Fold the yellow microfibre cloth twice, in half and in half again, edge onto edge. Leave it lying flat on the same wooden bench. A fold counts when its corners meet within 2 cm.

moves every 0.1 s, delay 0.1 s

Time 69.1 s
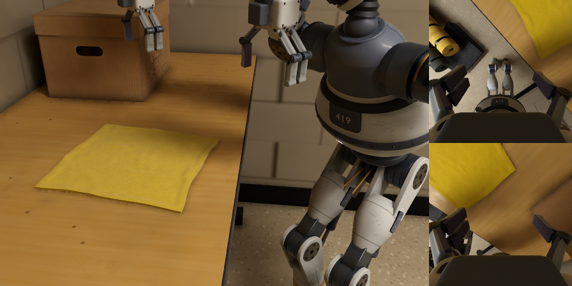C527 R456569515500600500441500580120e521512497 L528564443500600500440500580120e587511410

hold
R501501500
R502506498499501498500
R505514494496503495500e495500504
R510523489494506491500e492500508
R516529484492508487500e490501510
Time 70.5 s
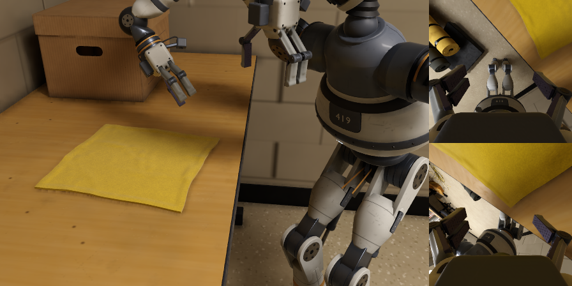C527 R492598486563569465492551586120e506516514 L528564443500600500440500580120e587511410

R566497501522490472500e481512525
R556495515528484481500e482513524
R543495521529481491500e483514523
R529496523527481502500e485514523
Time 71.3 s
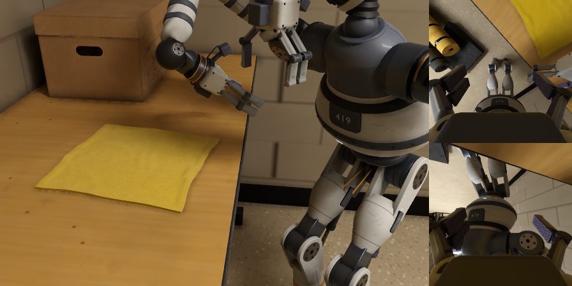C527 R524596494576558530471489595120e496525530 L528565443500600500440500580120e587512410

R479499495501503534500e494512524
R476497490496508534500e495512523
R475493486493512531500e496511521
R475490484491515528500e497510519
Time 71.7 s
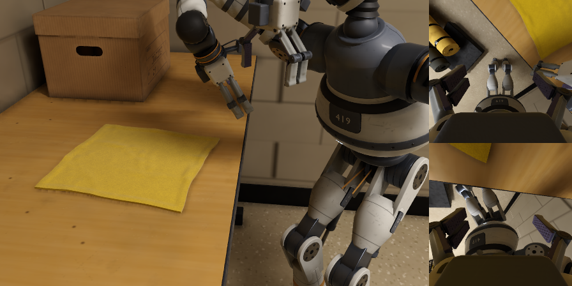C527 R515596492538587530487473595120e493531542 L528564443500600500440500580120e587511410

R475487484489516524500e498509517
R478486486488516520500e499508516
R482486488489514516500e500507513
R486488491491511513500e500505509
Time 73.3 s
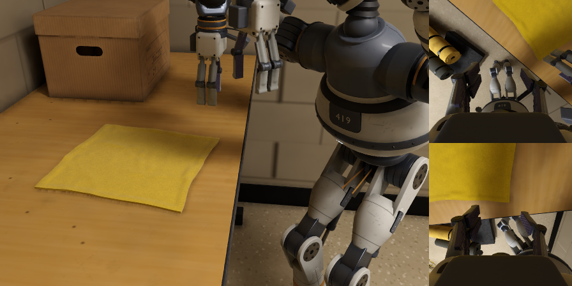C527 R501590483500600501527499596080e491538550 L517566441500600500452500587079e576519410

R500508500 L474509493499510502500
R500509501 L473511492500511502500
R500510500 L472512491500512502500e481518506
R500510500 L473515491499513502500
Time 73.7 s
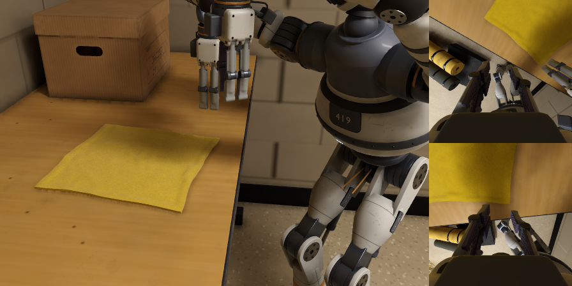C527 R501593483500600501527499596042e491539550 L507569438499600500464500593042e570523413

R500510500 L474517490499513502500
R500509500 L476517490499513502500
R499510499 L477520489499514502500
R499511499 L478521489499514502500
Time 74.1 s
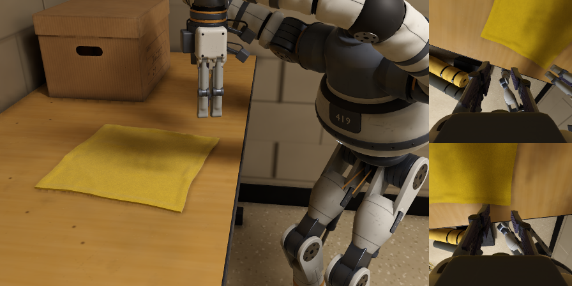C527 R501598483500600501527499596042e490541550 L496578434497600500486500599042e561533417

R500510500 L480522490499514502500
R500510501 L483522490500513502500
R500511500 L484522490500513502500
R500511500 L486521490499512502500
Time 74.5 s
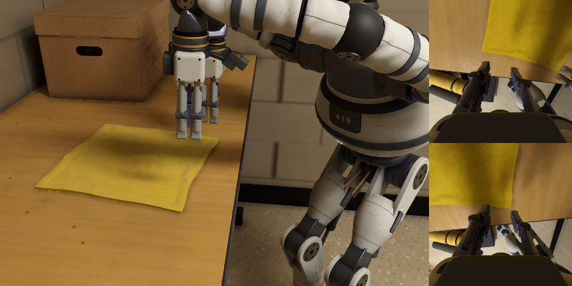C527 R501603483500600501527499596042e489542550 L488587429496600501505499600042e556541419

R500509500 L488521491499511501500
R500508500e497507500 L490522491499508501500
R500509500 L492525492499506501500
R499509500 L494526491500505501500
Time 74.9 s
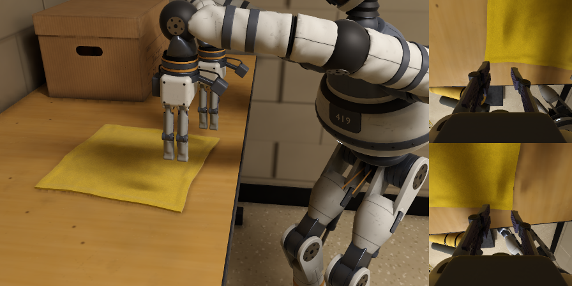C527 R501607483500600501527499596042e488545550 L484597426495600501518500598042e553547420

R500507500 L497524490500505501500
R500505500 L499522490500504501500
R500505500 L500520491500503500500
R500505500 L500516493500503500500
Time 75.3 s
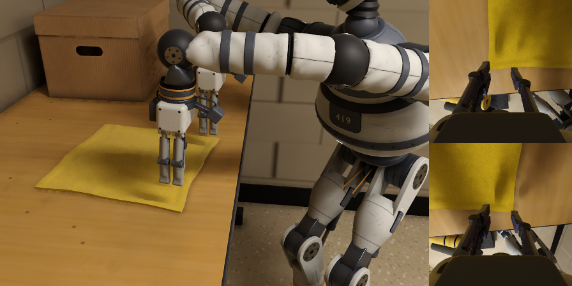C527 R500609483500600501527499596042e488546550 L483607422495600501524500597042e553552417

R500504500 L500513495
L500508498
L500503499
hold
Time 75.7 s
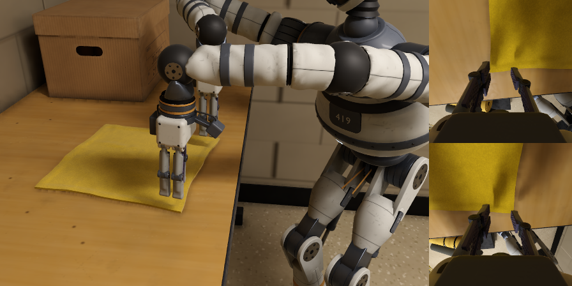C527 R500610483500600501527499596042e487546549 L483610420495600501526500597042e553553415

hold
R500502500 L500501500
R500505500 L499503501
R500507500 L499506501
R500507500 L499508501499501499500
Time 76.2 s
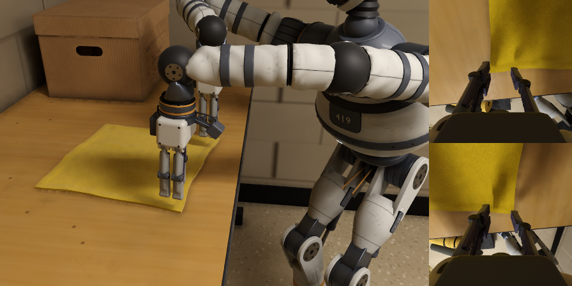C527 R500612483500600501527499596042e487547549 L483611421495600501526500597042e553554415

R500508500 L500509501
R499509500 L500510501
R499509500 L499510500
R500509500 L499509500
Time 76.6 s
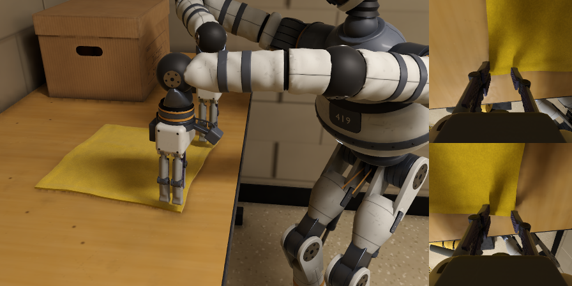C527 R500615483500600501527499596042e487548549 L483615421496600501526501596042e552556416

R499508501 L499508501500500499500
R499508500 L500508501
R499506500 L499506501
R500505500 L499504500
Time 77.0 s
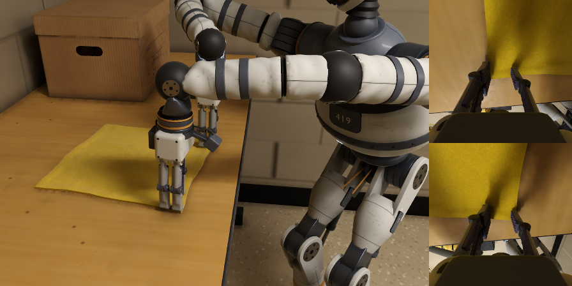C527 R500619483500600501527499596042e486549549 L483618421497600501526500596042e551558418

L500504500
hold
hold
R500503498500500500490 L500503502500500500490
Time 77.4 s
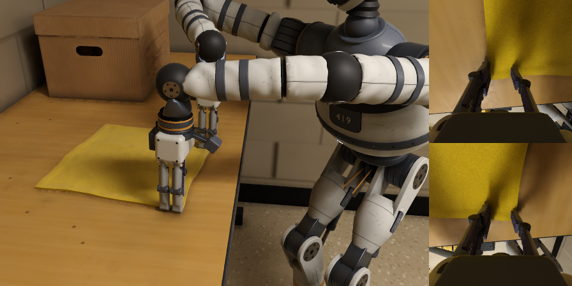C527 R500619483500600500527500596042e486549549 L483619421496600500526501596042e551558417

R499502497500500500490 L500502503500500500490
R499502497500500499490 L500502503500500500490
hold
hold
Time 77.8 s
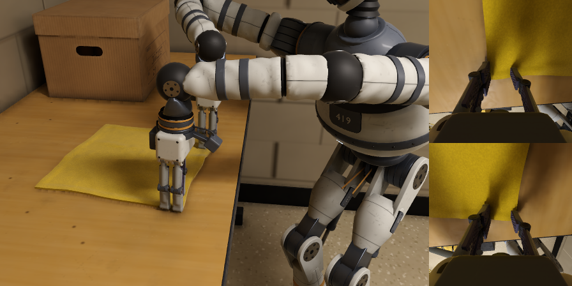C527 R500619482500600500527500596038e486549548 L483618422496600500526501596036e552557417

hold
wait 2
R499503499500500500494 L500502501501500500495
R499502498 L501502503
R499502498
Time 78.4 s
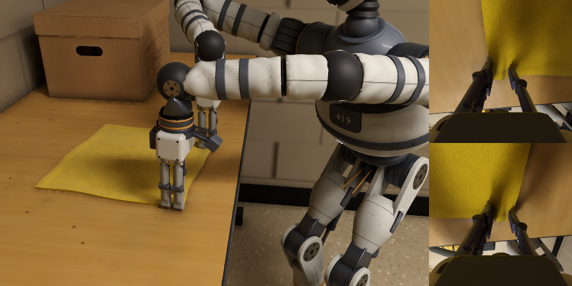C527 R500619482500600500527500596032e486549547 L483618422496600501526500597031e552557417

hold
hold
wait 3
R499502498500500500493 L500502502500500499492
R499502497 L500502503
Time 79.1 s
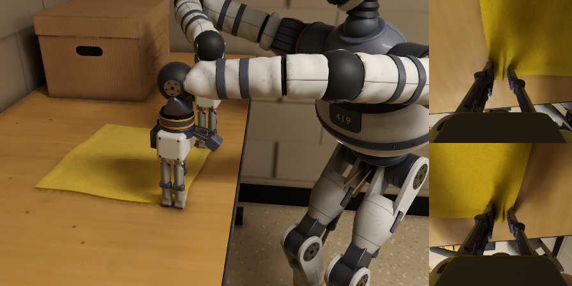C527 R500619482500600500527500596027e486549547 L483618423496600501526500596027e552557417

L500502503
hold
hold
hold
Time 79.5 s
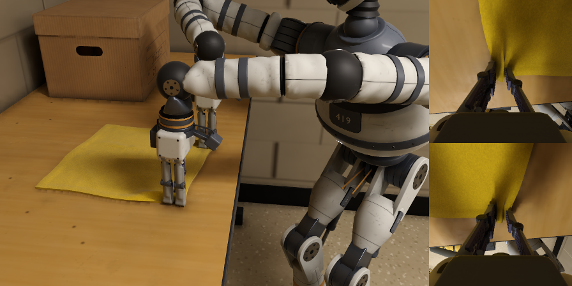C527 R499619481500600500527500596020e486549546 L483618424497600501526500597019e552557418

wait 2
R499502498500500500493 L501502502500500500493
R499502497 L501501503
R500502497 L501501503
L500502502500500500504
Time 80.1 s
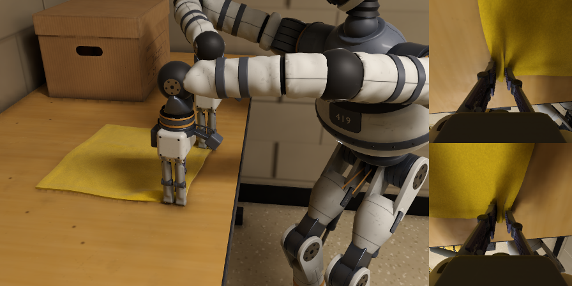C527 R499619480500600500527500596020e486548546 L483618424496600500526501597019e552557417

L500501500
hold
hold
hold
hold
